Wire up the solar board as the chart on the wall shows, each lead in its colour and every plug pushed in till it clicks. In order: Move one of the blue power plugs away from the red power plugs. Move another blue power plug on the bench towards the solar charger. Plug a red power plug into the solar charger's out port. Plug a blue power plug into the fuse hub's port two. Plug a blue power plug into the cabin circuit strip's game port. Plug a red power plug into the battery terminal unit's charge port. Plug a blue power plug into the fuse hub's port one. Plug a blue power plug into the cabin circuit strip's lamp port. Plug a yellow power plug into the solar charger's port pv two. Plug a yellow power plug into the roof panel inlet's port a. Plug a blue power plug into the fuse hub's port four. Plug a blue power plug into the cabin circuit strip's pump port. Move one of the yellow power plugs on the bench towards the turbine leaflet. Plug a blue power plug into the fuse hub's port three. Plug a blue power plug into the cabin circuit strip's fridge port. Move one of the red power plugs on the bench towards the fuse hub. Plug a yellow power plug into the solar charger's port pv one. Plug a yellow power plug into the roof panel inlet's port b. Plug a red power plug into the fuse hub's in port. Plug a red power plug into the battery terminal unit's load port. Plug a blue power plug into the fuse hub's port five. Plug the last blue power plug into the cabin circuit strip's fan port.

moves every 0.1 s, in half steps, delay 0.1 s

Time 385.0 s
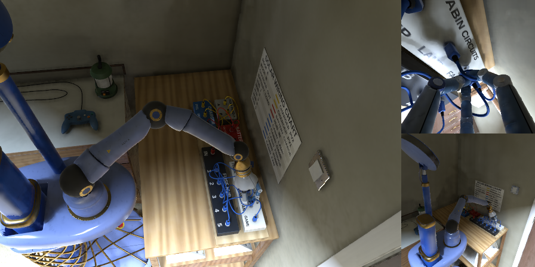C556 R564812380528588462559452435002t500497642i512503644m488502644e473729422

R500506500
R500506500
R500506500
R500506500498500501500t500507496m519494489
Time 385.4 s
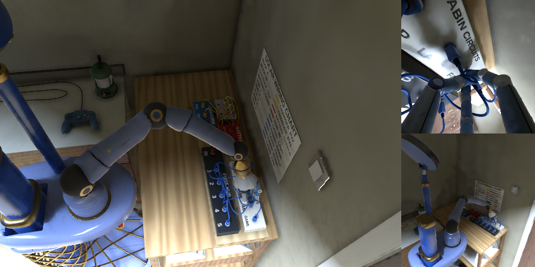C556 R565813381528587460559452436002t500497642i512503644m488502645e473731423

R500508500i482493490
R500508500m518494490
Rt500506497i482494490
R500498500
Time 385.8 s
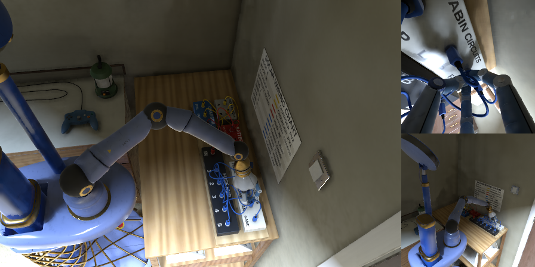C556 R564814381528587459560451436002t500497642i512503644m488503645e473732423

hold
hold
hold
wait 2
R499502498i483494491m517495491
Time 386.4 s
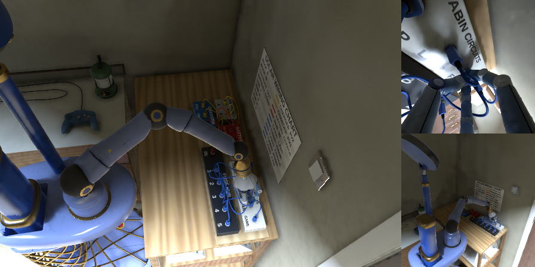C556 R564814381528587460560452436003t500497642i512503645m488503645e473732423

R499504498t500505497
R500506500i484494492
R500510500m516495492
R499512498i484495492
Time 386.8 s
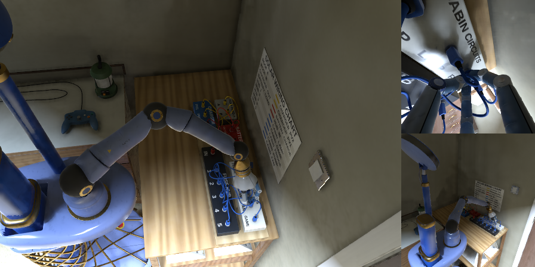C556 R564814381528587460560451436002t500497642i512504645m488503645e473732423

R499514498t500504498i485495492
R500514497
R500516497
hold
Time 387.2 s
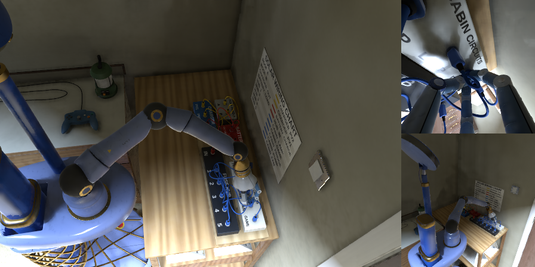C556 R564816381528587459559451436002t500498642i512504645m488503645e473732423

hold
R499510498
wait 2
R502500499500500500500
hold
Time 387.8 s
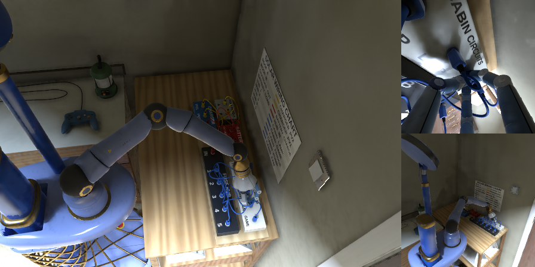C556 R564816381528587459559451436003t500498642i512504645m488503645e473732423

hold
hold
R500500500
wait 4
R500506500500498500500t500498500i490497495m510498494
R499508498t500477506i510509503m490510502
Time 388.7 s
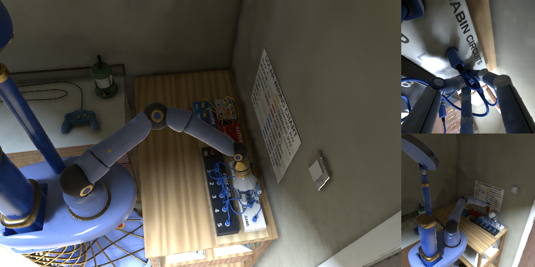C556 R564815381528587459559451436003t500498642i512504645m488503645e473732423

R497488500501500502500t500449506i528519504m469521503
R498462501504502502500t500448503i541526502m463525503
R495434506515502511500t500456498i540524497m467520499
R494416509527500520500t500469494i530518494m477514496
